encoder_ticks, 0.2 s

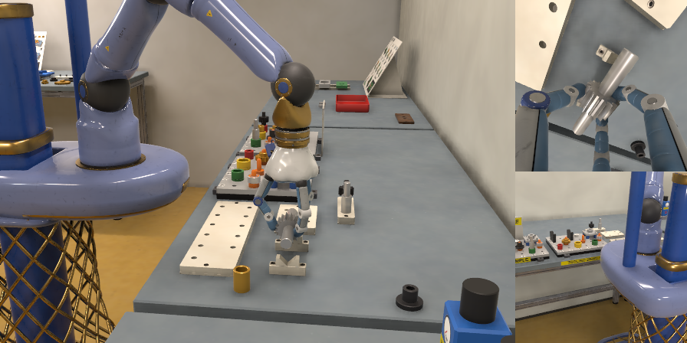R joints 41 41 15 89 -12 51 -22, 505 -264 58, 0 0 -100, 100 0 0, 34, tips 0 -30 146, 18 13 147, -20 13 147. Torso joints 530. Base. Camera 578 -1182 446, -14 94 -30, 99 14 -1
2512,2516,2216,3065,1907,2631,1798,34,0,-30,146,18,13,147,-20,13,147,530,0,0,2048

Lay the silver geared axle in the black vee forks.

2514,2501,2218,3059,1912,2651,1795,19,0,-2,133,-17,-10,119,15,-9,120,530,0,0,2048
